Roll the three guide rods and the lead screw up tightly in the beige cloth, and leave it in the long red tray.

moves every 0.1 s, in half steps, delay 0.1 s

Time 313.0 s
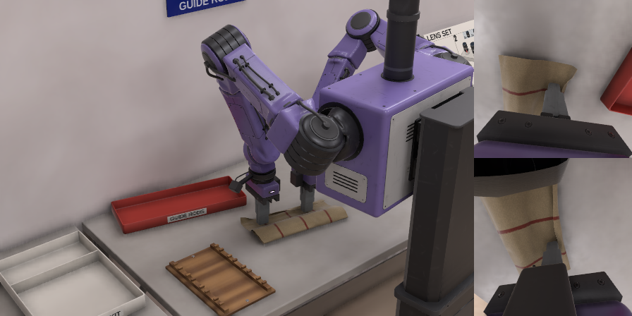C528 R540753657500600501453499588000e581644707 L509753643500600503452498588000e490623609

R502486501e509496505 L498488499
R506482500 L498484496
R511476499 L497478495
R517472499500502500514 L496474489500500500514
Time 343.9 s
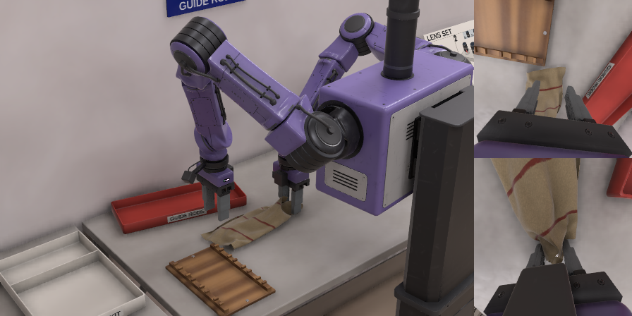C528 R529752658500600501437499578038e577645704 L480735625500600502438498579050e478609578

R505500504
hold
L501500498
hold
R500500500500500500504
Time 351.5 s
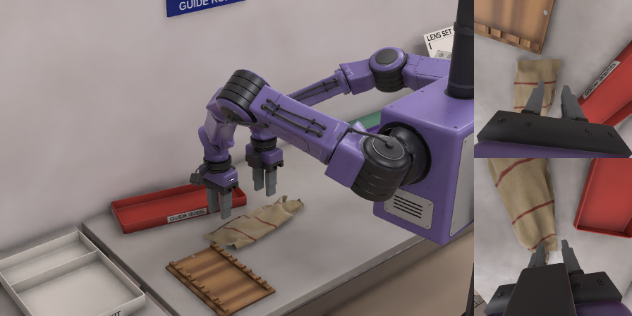C528 R511740658503600498432503573026e588657663 L482741633501600500429501571027e499635569

R485536493492500494500 L505536510495504496500
R488540493494500495500 L504538508495504496500
R490540494495500496500 L503538505
R493540496 L502538504500502497500
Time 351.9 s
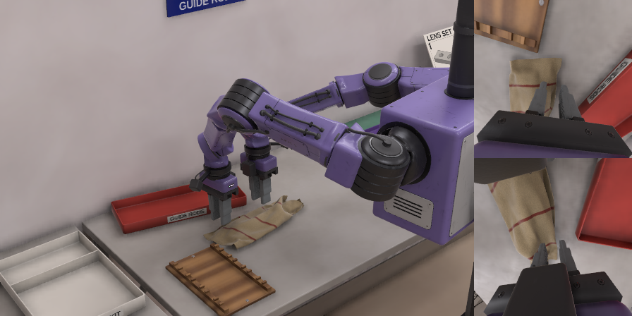C528 R509747657506600494432508573026e584665655 L482747634503600497431504572027e500641573

R494536498 L500536503
R497532500 L500530500
R500524500500500500496 L499522502500500500496
R500514500 L501512498
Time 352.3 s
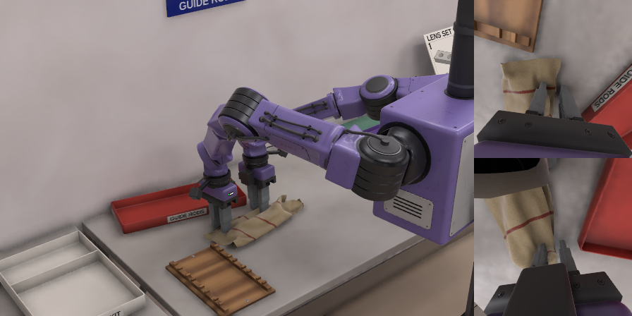C528 R508752657506600494432509573024e583669651 L482752635504600498431505573027e500645574

R503506497500500500497 L501506498499500502497
L503504497
R504504495500500500496 L503504497500500500496
R505504494 L504504495
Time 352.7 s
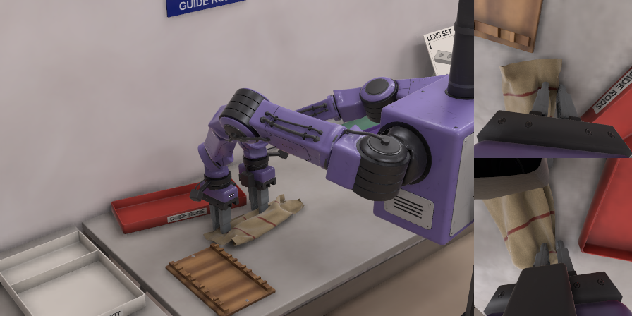C528 R508753656506600494432508573015e583670650 L482753635504600497431505573016e500646574

R505502494500500500495 L504504495500500500496
R505502494 L504504495
R505502497500500500497 L504504495500500500497
L504504495
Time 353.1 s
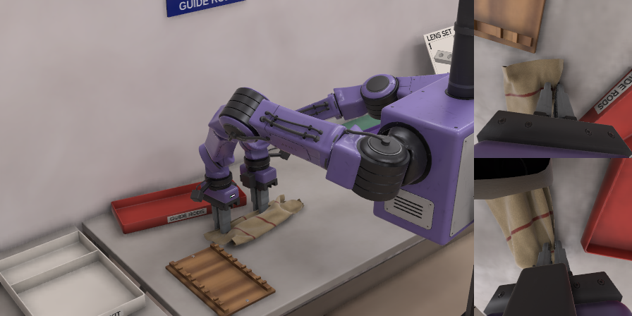C528 R509753655506600495432508573007e584669652 L483753634504600498431504573007e500645574

R504502498500500500497 L504504495500500500497
R503502497 L504504495
R504502495 L505504494
R504502495 L504504493
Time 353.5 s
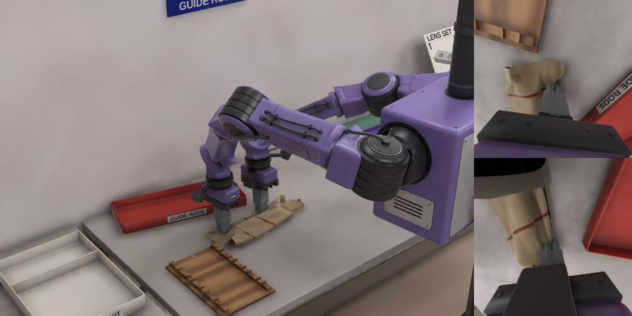C528 R509753655506600495432508573002e584668654 L484753633504600498431504572002e500644573

R504502495 L504504493
L502504494
R503504497
hold
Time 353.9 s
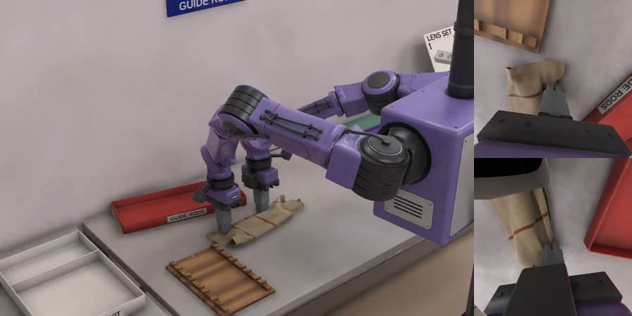C528 R510753654506600495432508573002e584667654 L484753633504600498431504573002e500643573

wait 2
R501496498 L500498497
R503488500498502499500 L500490497
R503476500 L501478498500502500500
R504466501500504500500 L503468500
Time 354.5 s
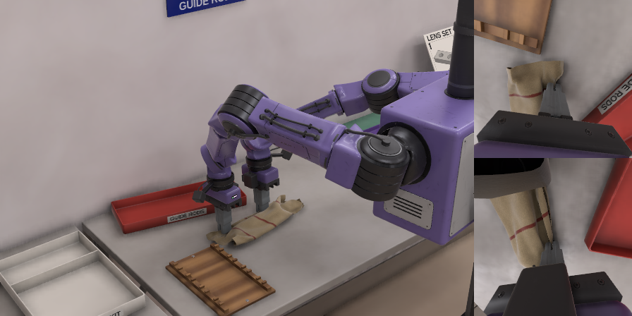C528 R510751654506600494433509573002e585666656 L484752632504600498431504573002e500642573

R506458500e512472526 L506460500
R507454498503504500500 L508458496500504500500
R511452496 L511454493
R515448492502504501500 L515450492502504501500
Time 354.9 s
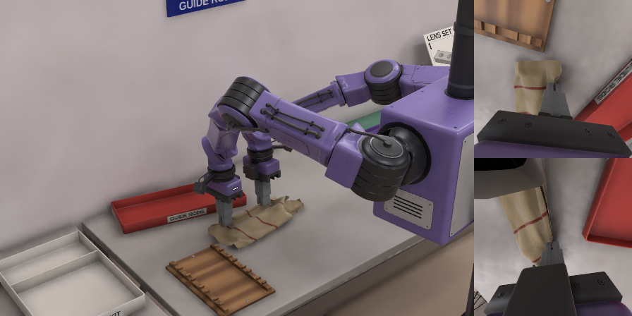C528 R511745654506600495434508574002e586662659 L485746632504600498433504574002e500638571

R523446488502504501500 L517448489502504501500
R531446482502504501500 L523446485e501454474
R538448474502504501500 L529448478499506502500e502454470
R541452469502506501500 L536452473
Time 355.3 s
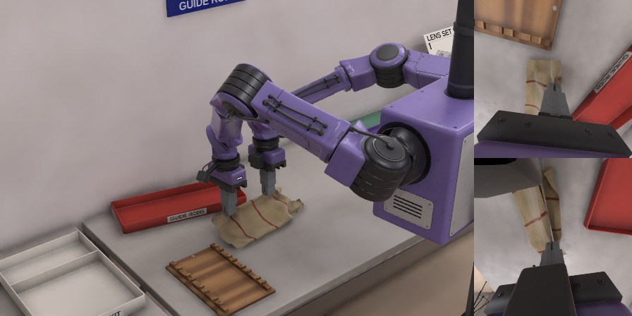C528 R515735651504600496436506576002e591651666 L489736630503600499434503575002e500628566

R547458463 L541458467500506500500
R552466457501506498500e528458523 L547462463502506501500
R556476453501506498500 L550470459502506501500
R559484448 L553480456502506501500
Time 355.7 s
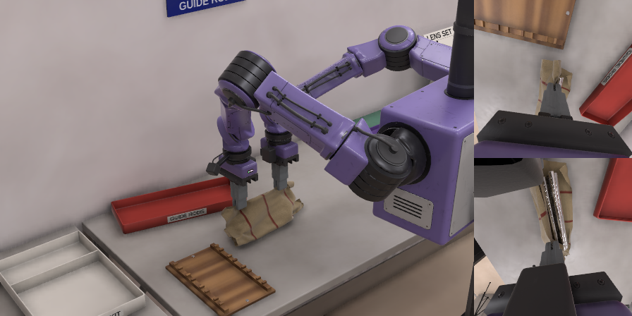C528 R522729645504600497438505578002e595644670 L495729625502600500437502578002e501622562

R559494448502506501500 L556492453500506500500
R558502447 L554502451500506500500
R555512447502506501500e512480505 L554512451
R554522449e506490502 L553522456500504500500
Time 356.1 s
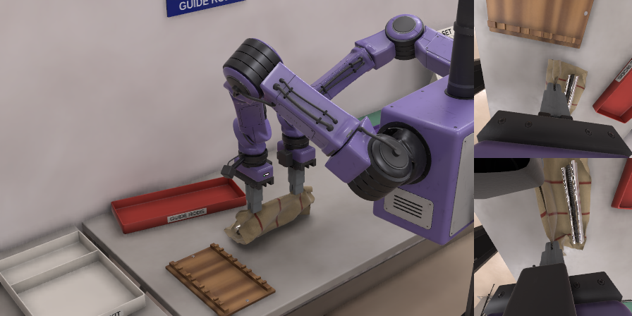C528 R532728636503600498440503580002e599637672 L505728617501600500439501580002e504614558

R550528450500506500500e500494497 L549532457500506500500
R547534453502506501500e497494495 L544538464
R543538458e492502494 L540540465502506501500
R538540461502504501500 L536542467502504501500
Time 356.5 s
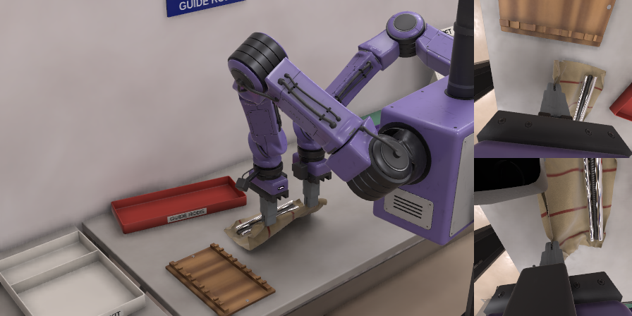C528 R542734627502600499443502582002e599636671 L514734609501600500442500581002e506612560

R534542466500504500500 L530542470502504501500
R529542469502504501500 L526542472500504500500
R525542474502504501500 L522540477500504500500
R521542476502504501500 L518540479502504501500e510512532
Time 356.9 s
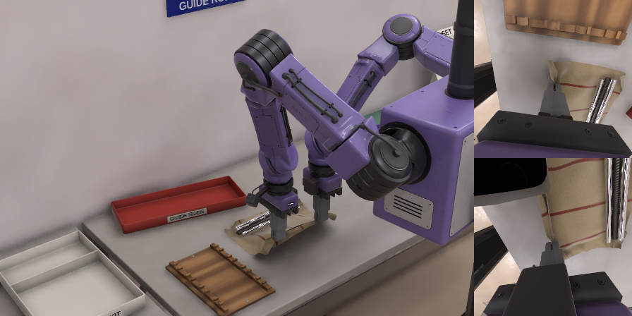C528 R546740622501600500445501583002e597637670 L518741605501600501444499583002e509612564

R518538479 L513538482502504501500e511514533
R515532482500502500500 L513534485
R512526486500502500500 L509528489
R509520489 L508520491500502500500
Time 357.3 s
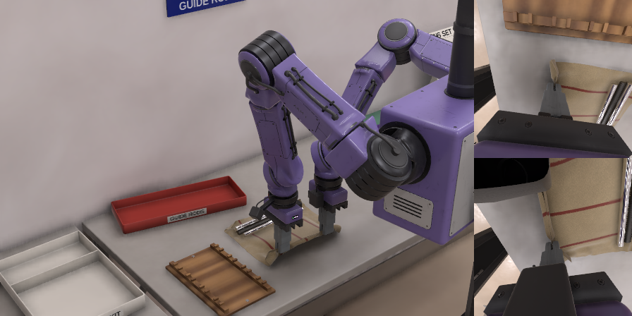C528 R549746619501600500446500584002e594639668 L520747602500600502446499584002e511615570

R506514492e497512500 L504512495
hold
L501502498
hold
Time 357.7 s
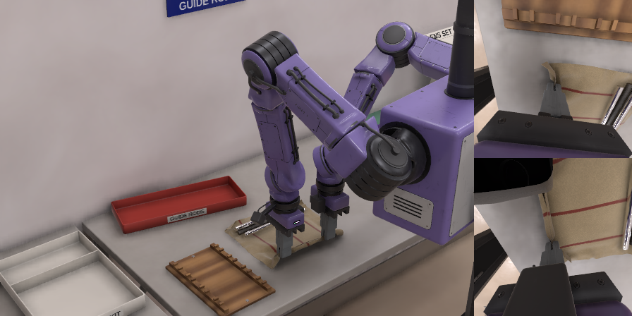C528 R550749618501600500447500585002e593641667 L521749601500600502446499584002e512616573

hold
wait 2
R503500497 L503500497
R505502494 L505502494
R508504491 L508504491
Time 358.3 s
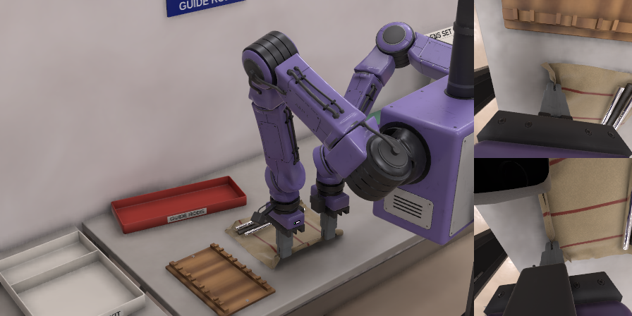C528 R550749618501600500447500585002e593641667 L521749601500600502446499584002e513616574

R512506489 L510506488
R513510488 L512508486500498500500
R514510486500498500500 L514508483
R514510483 L514508483
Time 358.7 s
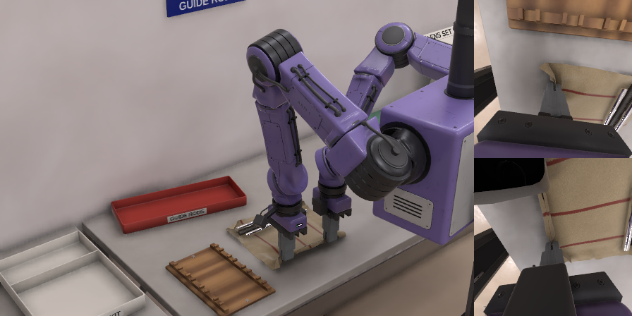C528 R551750616501600501447500585002e592641666 L523751599500600502446499584002e516615577

R514508483 L513508485
R512508486 L512506486
R509506492 L507504488500498500500
hold
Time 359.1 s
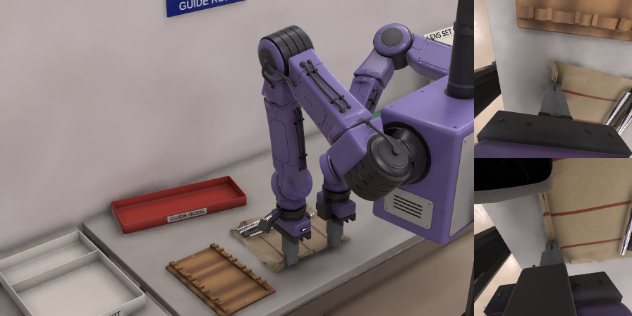C528 R553752614500600501446500584002e591641665 L525752597500600502445499584002e521615580

R504502498 L503502497
hold
hold
hold
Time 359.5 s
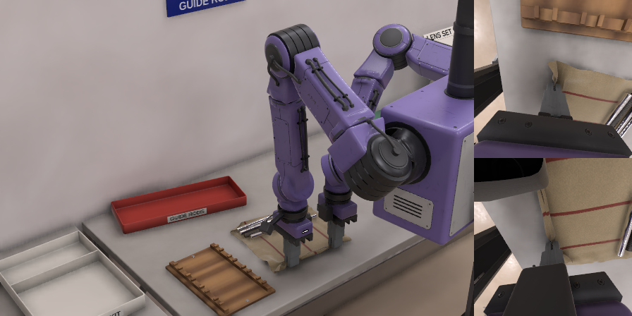C528 R554752613500600501446500584002e591641665 L525752596500600502444499583002e524615582

R501500498500498500505 L501500498500500500505
R503500497
R504500493500500500508 L502500494500500500508
R505500491 L504498493
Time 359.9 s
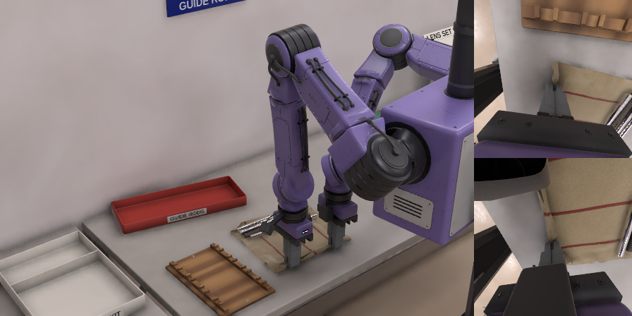C528 R554752613500600501446500584013e591641665 L526752595500600502444499583013e524614583

R506500490500500500505 L505498491500500500505
R505500491 L506498492
R505498491 L508498494
R504492493e502500501 L507492495
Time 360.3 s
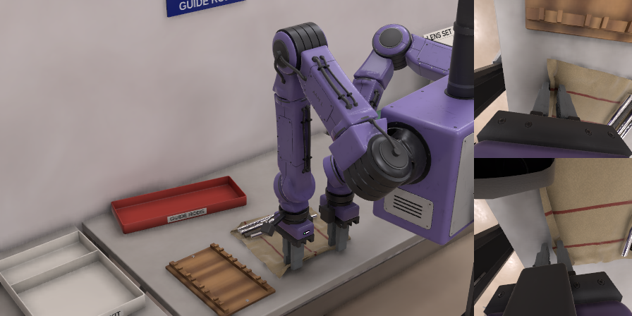C528 R555752611500600501446500584018e590641664 L526752594500600502444499583018e528614585

R502484494 L505482494
R503472497 L501470493
R504464498500500500503 L496462489500500500503
R510458501 L489458485
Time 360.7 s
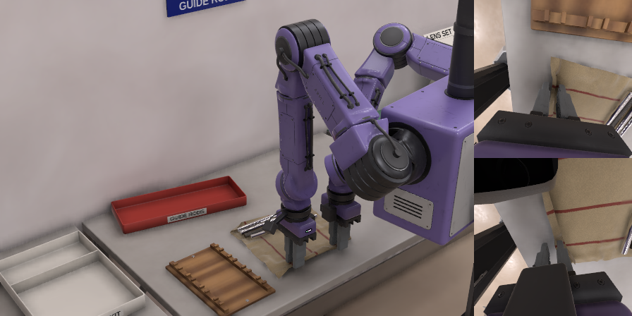C528 R556750611500600501446500584018e591640664 L527749593500600502444499583018e527611582

R513456506501500498505 L480456483
R515454513e526472519 L473456485
R514456520e530472523 L466460487500500500503
R513462524 L463468488
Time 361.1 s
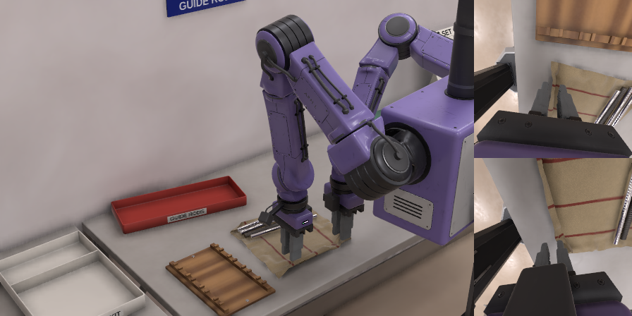C528 R558741612501600501446500584021e595633667 L524741591500600502444498583024e515606565

R514470527 L462474489
R512478526 L465482492
R510484522 L471488494
L483494496
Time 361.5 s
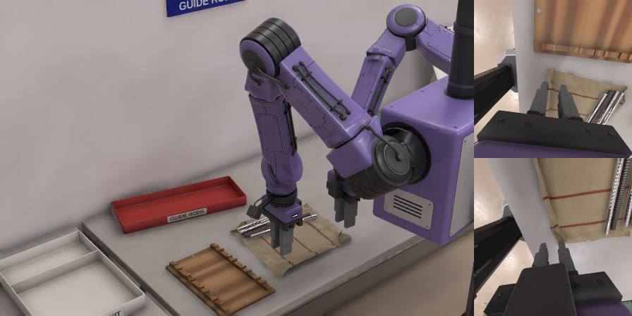C528 R560737616501600501446500584023e599630669 L518737589500600502444498583024e511605556

R502496507500500500504
hold
hold
R500500500500500500497
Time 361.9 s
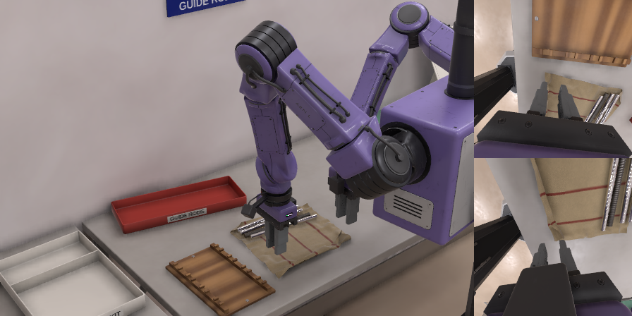C528 R560736617501600501446500584027e601629671 L516736588500600502444499583024e510605554

hold
hold
R490500505500500500496
R481502510500500500497
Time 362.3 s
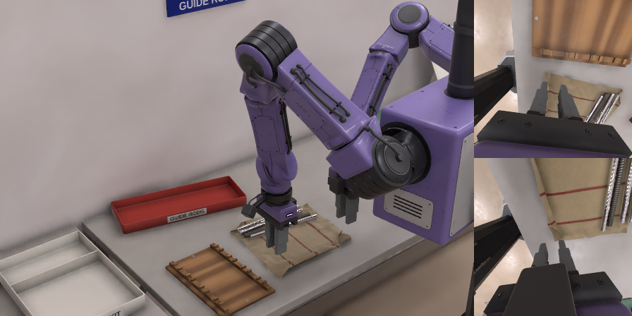C528 R560736617501600501446500584023e601629671 L516736588500600502444498583024e510605554

R466502519
R454504524500502500497
R444502529e492520501
R436504532500502500497e490526502
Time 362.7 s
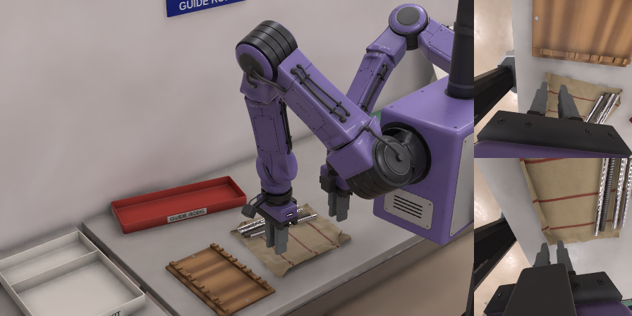C528 R553736621501600501446500584018e600632671 L516736588500600502444498583024e510605554

R429504534e489530501
R422508539500502500497e483534496
R419510544e481538495
R416512544500502500497
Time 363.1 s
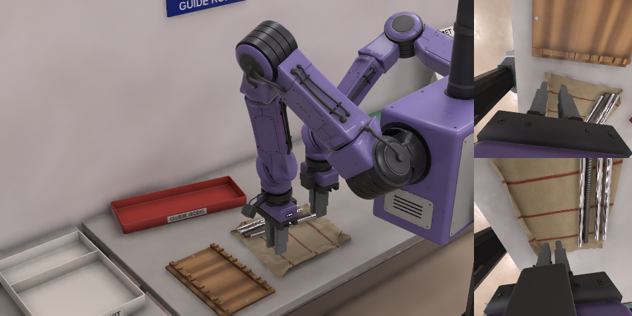C528 R540737628501600501447500585012e597637670 L516736588500600502444498583024e510605554

R419514544
R420516542500502503500
R424518541
R430522540e476544479
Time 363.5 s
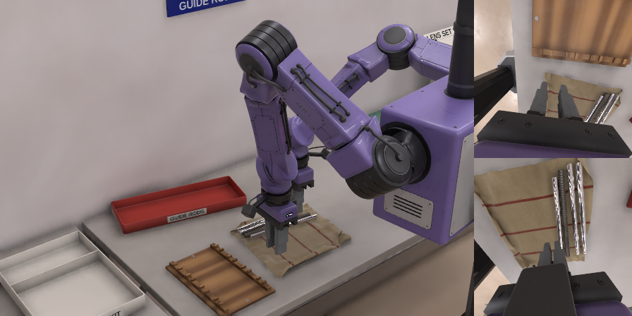C528 R528739634502600500448501585008e594642668 L516736588500600502444498583024e510605554

R439524535502502501500e478546479
R450526531502502501503
R462526526502502501503
R473524519502500501495
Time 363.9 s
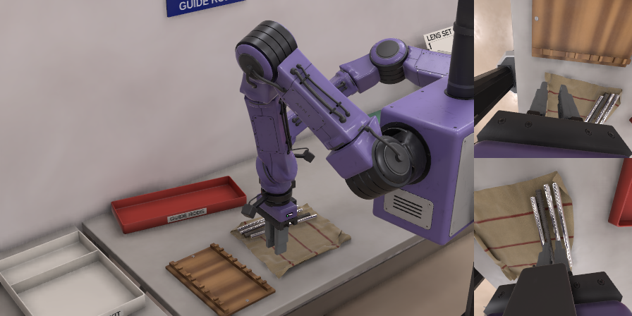C528 R518744640501600501449500586011e590650664 L516736588500600502444498583024e510605554

hold
R493508505
hold
R500500500
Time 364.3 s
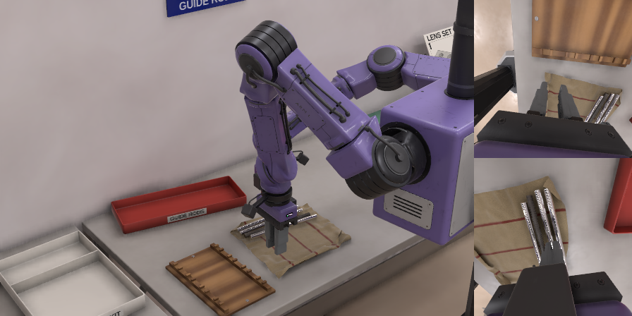C528 R516746642501600501449500586003e588654662 L516736588500600502444498583024e510605554

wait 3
R500504500
R499510502
R500518503
R500520503
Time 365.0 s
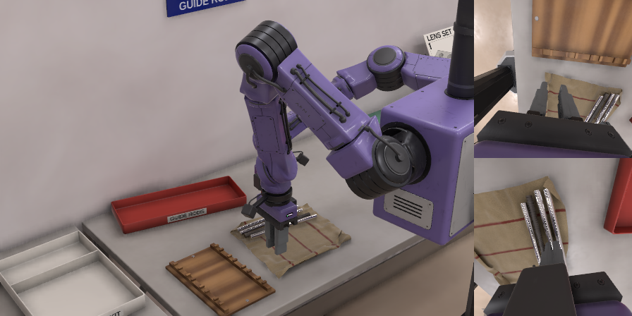C528 R515747642501600501449499586003e588654662 L516736588500600502444498583024e510605554

R500520503
R500516500
R501510498
R501504496
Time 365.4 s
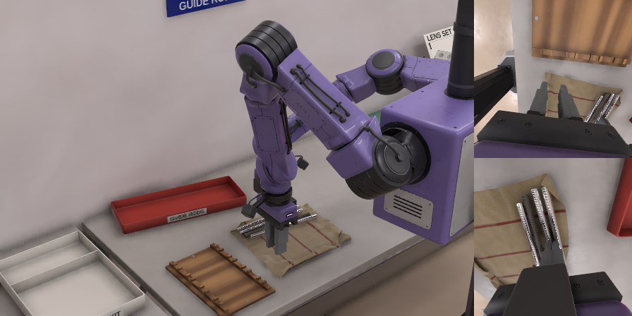C528 R515750642501600501448500586003e587656661 L516736588500600502444498583024e510605554

R504504493
R505504491498502499500 L499500502
R509504489
R510504488
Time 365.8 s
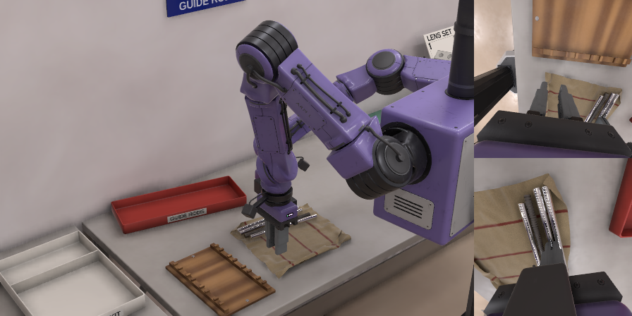C528 R516750642501600501449499586003e587656661 L516736588500600502444498583024e510605554

R512504486500502500500
R512504486
R510504485
R510504485e503500503
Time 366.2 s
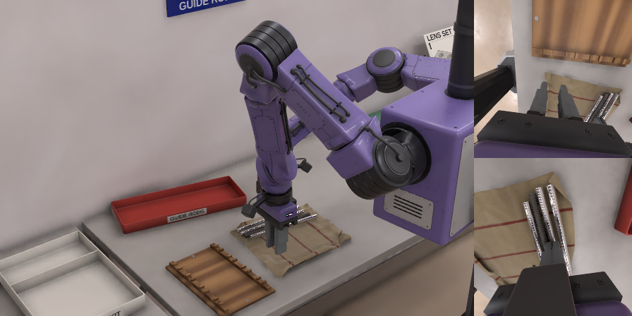C528 R518750639500600501450499587003e588654662 L516736588500600502444498583024e510605554

R507504488e503502503
R508504491e505502504
R504500495 Le498502499
R501496498500500500510
